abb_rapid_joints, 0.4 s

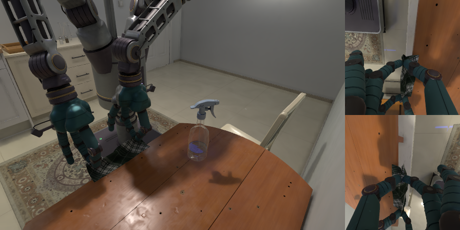R joints 37 32 -3 118 16 3 118, 563 -526 832, 33 3 -94, -94 -4 -33, 0, tips 0 -19 231, 37 124 232, 0 9 233, -37 124 232. L joints -18 77 35 84 -65 60 -93, 560 -324 839, 0 0 -100, 100 5 0, 0, tips 0 18 232, 37 -138 227, 0 -10 235, -37 -124 232. Torso joints 120. Camera 1115 -720 1354, -56 64 -53, 74 67 2
T_ROB_R: MoveAbsJ [37.3,32.1,-3.5,118.5,16.4,3.3,117.7], vmax, fine, tool0;
T_ROB_R: g_MoveTo 0.0;
T_ROB_R: Set_thumb [0.0,-19.0,231.0];
T_ROB_R: Set_index [36.8,124.4,232.1];
T_ROB_R: Set_middle [0.0,8.8,232.8];
T_ROB_R: Set_ring [-36.8,124.3,232.1];
T_ROB_L: MoveAbsJ [-17.8,76.8,35.4,84.3,-65.3,59.5,-93.1], vmax, fine, tool0;
T_ROB_L: g_MoveTo 0.0;
T_ROB_L: Set_thumb [0.0,17.8,232.2];
T_ROB_L: Set_index [36.8,-138.4,226.7];
T_ROB_L: Set_middle [0.0,-10.1,235.3];
T_ROB_L: Set_ring [-36.8,-123.8,231.9];
Set_torso [120.0];

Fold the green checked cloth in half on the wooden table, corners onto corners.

T_ROB_R: MoveAbsJ [17.2,34.3,-24.0,114.3,7.5,16.0,133.6], vmax, fine, tool0;
T_ROB_R: Set_thumb [0.0,-9.5,227.6];
T_ROB_R: Set_index [36.9,124.5,231.9];
T_ROB_R: Set_middle [0.0,-5.7,226.3];
T_ROB_R: Set_ring [-36.9,124.7,232.3];
T_ROB_L: MoveAbsJ [-18.5,75.8,35.3,87.6,-65.6,58.5,-90.2], vmax, fine, tool0;
T_ROB_L: Set_thumb [0.0,4.0,226.4];
T_ROB_L: Set_index [36.9,-141.6,223.6];
T_ROB_L: Set_middle [0.0,11.5,225.3];
T_ROB_L: Set_ring [-36.9,-123.9,231.9];
